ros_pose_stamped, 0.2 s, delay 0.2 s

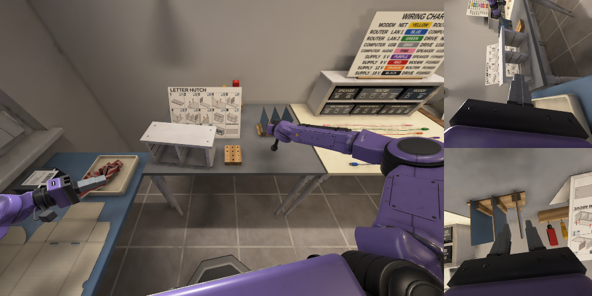R 697 -384 127, 79 -15 -59, 18 98 0, 33. L 473 369 179, 48 -82 -31, -16 27 -95, 0. Base. Head -10 48. Camera 128 -13 658, 66 -12 -74, -17 -98 0
right_pose: {position: {x: 0.6968, y: -0.3839, z: 0.1273}, orientation: {x: 0.081, y: 0.888, z: -0.044, w: 0.450}}
right_gripper: {position: 0.0326}
left_pose: {position: {x: 0.4735, y: 0.3691, z: 0.1793}, orientation: {x: -0.212, y: 0.782, z: -0.566, w: 0.156}}
left_gripper: {position: 0.0000}
base: {forward: 0.0000, left: 0.0000, turn_left: 0.000}
head: {pan: -0.176, tilt: 0.839}

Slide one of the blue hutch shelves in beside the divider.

right_pose: {position: {x: 0.7186, y: -0.3860, z: 0.1112}, orientation: {x: 0.082, y: 0.883, z: -0.045, w: 0.461}}
right_gripper: {position: 0.0282}
left_pose: {position: {x: 0.4734, y: 0.3689, z: 0.1794}, orientation: {x: -0.212, y: 0.782, z: -0.566, w: 0.156}}
left_gripper: {position: 0.0004}
base: {forward: -0.0001, left: 0.0000, turn_left: 0.000}
